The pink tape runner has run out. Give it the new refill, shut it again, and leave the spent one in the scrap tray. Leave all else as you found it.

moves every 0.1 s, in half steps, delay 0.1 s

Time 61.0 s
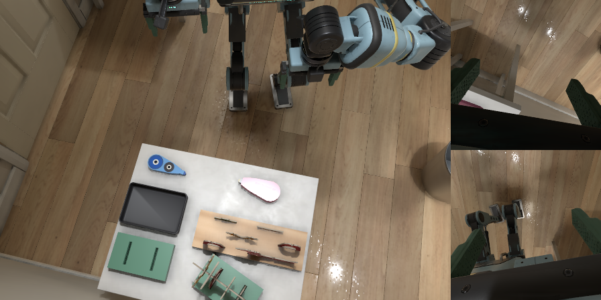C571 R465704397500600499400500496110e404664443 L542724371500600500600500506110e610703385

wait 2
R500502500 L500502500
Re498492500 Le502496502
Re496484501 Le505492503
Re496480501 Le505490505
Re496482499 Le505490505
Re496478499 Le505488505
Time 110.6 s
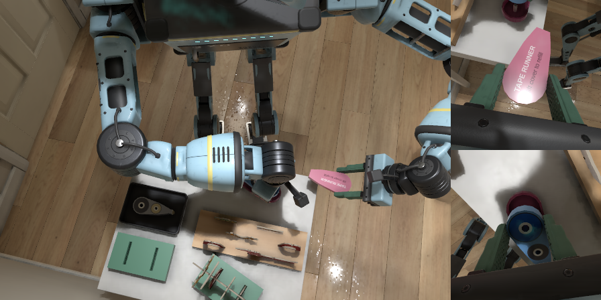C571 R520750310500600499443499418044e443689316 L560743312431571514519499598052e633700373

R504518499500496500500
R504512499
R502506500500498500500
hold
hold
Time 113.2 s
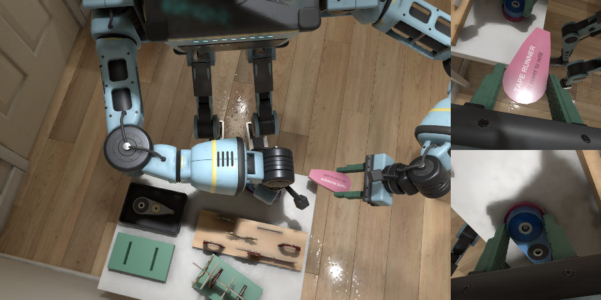C571 R520758310500600499446499416044e444693317 L560743312431571513519499598052e633700373

R500504500500500500513
hold
R500500498
R500496498
R500492500
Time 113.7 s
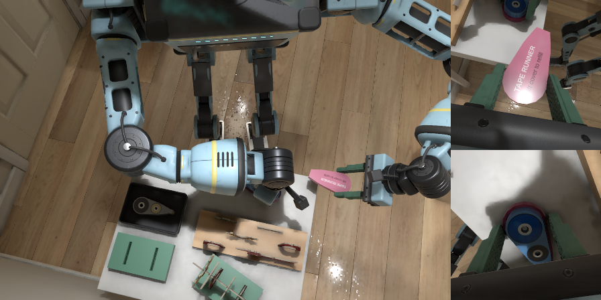C571 R520759310500600499446499416057e444693317 L560743312431571514519499598052e633700373

R498486500500500498500
R498482500499498496500
R498480502
R498478502497498496500
R492480501497496494500
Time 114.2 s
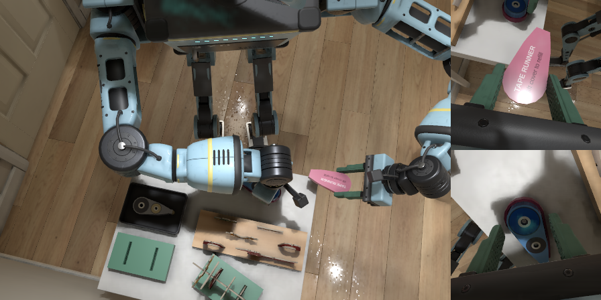C571 R520754310503600498447500415057e441691316 L560743312431571514519499598052e633700373

R483482505497494492500
R471484509494494489500
R457482513492492485500e429486499
R446482520491488483500
R441482525491488483500
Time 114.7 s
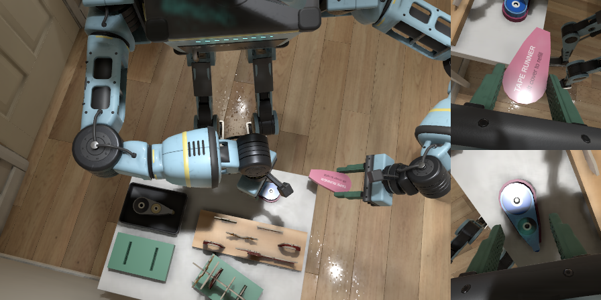C571 R510749313515599492454500411057e425688316 L560743312430571513519499598052e633700373

R439484526491488481500
R445486525491488483500
R455488521494490487500
R468492515497494490500
R481498509497498494500
